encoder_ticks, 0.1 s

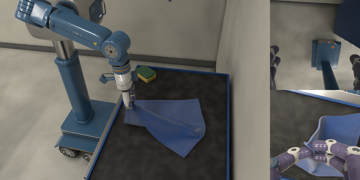R joints 159 52 81 -51 -68 -112, 524 -553 150, 10 -5 -99, -26 96 -7, 0, tips 0 -12 130, 12 3 130, -12 2 131. L joints 159 0 90 0 -69 90, 547 225 246, 0 0 -100, 0 -100 0, 126, tips 0 75 145, 12 -74 147, -12 -74 147. Torso joints 779. Camera 756 -1120 766, -25 70 -67, 96 27 -8
3857,2638,2967,1463,1274,774,0,0,-12,130,12,3,130,-12,2,131,3861,2048,3069,2048,1266,3072,126,0,75,145,12,-74,147,-12,-74,147,779

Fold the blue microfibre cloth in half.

3865,2638,2992,1441,1282,806,0,0,2,121,12,-5,124,-12,-9,124,3862,2048,3069,2048,1266,3072,126,0,75,145,12,-74,147,-12,-74,147,779
